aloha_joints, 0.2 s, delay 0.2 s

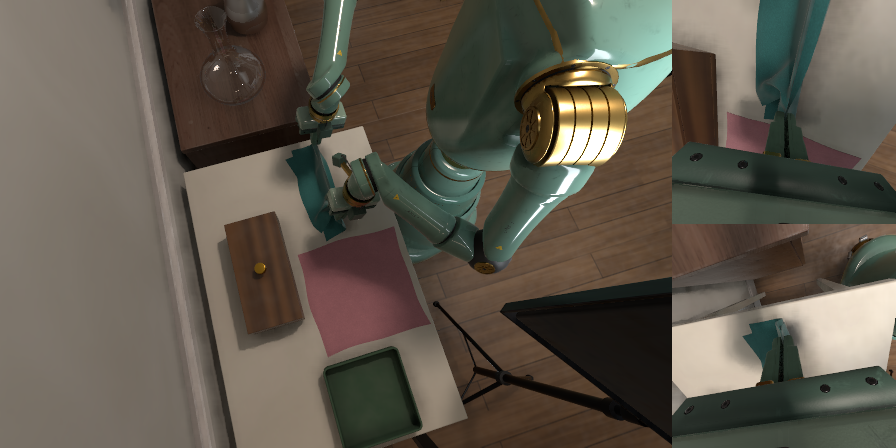R joints 71 6 -102 84 -146 84 -46, 419 37 882, 17 5 -98, -93 -31 -18, 2. L joints -2 22 -18 124 51 -123 -4, 347 242 883, 26 9 -96, -91 -30 -28, 3. Torso joints 423. Base. Camera 351 517 1738, 1 -28 -96, -100 -4 0
[-0.033, 0.382, -0.321, 2.169, 0.886, -2.147, -0.064, 0.02, 1.232, 0.098, -1.782, 1.468, -2.552, 1.461, -0.798, 0.02, 0.423, 0.000, 0.000, 0.000]

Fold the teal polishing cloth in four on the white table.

[-0.101, 0.403, -0.362, 2.157, 0.815, -2.045, -0.075, 0.00, 1.196, 0.117, -1.841, 1.518, -2.595, 1.422, -0.709, 0.00, 0.423, 0.000, 0.000, 0.000]
